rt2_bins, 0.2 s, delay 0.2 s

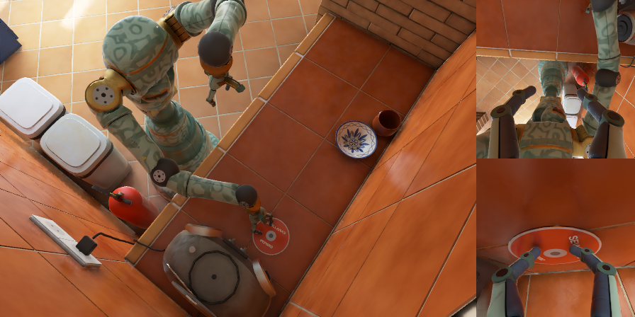R 618 -156 11, 54 -12 -83, 21 98 0, 30, tips 0 -21 96, 0 19 96. L 357 -15 385, 0 0 -100, 0 -100 0, 44, tips 0 29 97, 0 -26 97. Camera 648 -319 1093, -21 26 -94, 80 60 -1

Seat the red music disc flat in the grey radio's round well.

0 110 140 128 129 128 130 160 128 128 128 128 128 128 128 128 128 128 128 128 177 128 127 128 128 121 131
